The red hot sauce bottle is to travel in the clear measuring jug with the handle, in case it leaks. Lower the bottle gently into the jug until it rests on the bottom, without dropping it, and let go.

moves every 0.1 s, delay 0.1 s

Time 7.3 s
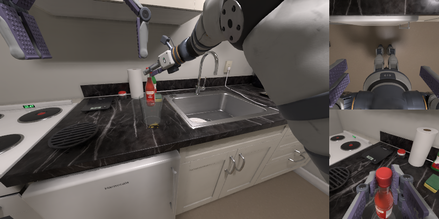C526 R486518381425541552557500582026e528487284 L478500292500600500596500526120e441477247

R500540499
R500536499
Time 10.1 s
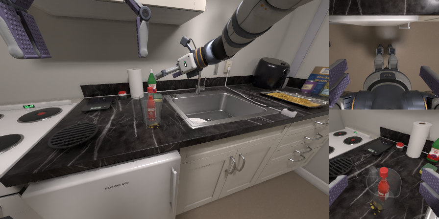C526 R504517368426542552557499582120e539477274 L478500292500600500597500526120e441477247

hold
R500502500
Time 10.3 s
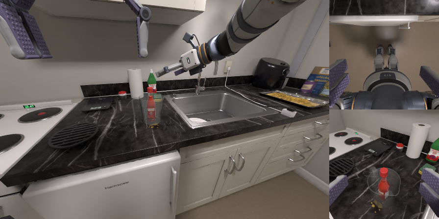C526 R505516368425542552557499582120e539476273 L477500293500600500597500526120e441477247

hold
hold
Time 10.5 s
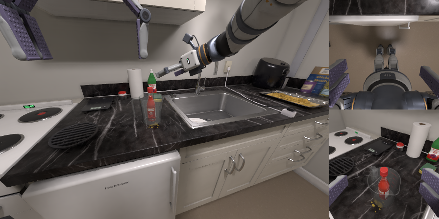C526 R505516368425543551557500582120e539477273 L477500293500600500597500526120e441477247

hold
hold
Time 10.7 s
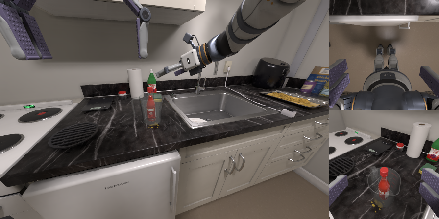C526 R505516368425542551556500583120e539476273 L477500293500600500597500526120e441477247

hold
hold
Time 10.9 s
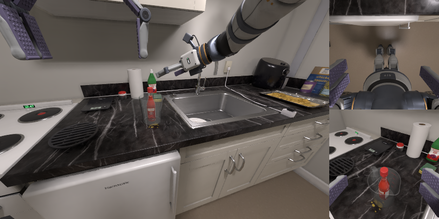C526 R505516368425542551556500583120e539476273 L477500293500600500597500526120e441477247

hold
hold
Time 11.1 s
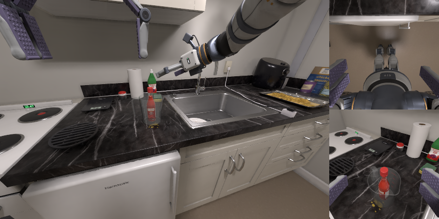C526 R505516368425542551556500583120e539476273 L477500293500600500597500526120e441477247

hold
hold
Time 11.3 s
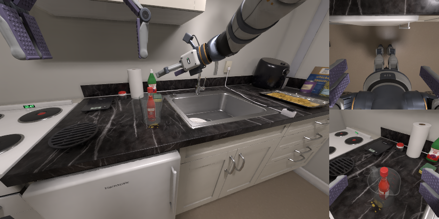C526 R505516368425542551556500583120e539476273 L477500293500600500597500526120e441477247

hold
hold
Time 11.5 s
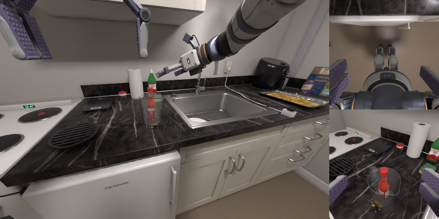C526 R505516368425542551556500583120e539476273 L477500293500600500597500526120e441477247

hold
hold
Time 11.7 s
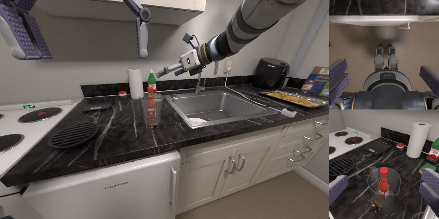C526 R505516368425542551556500583120e539476273 L477500293500600500597500526120e441477247

done
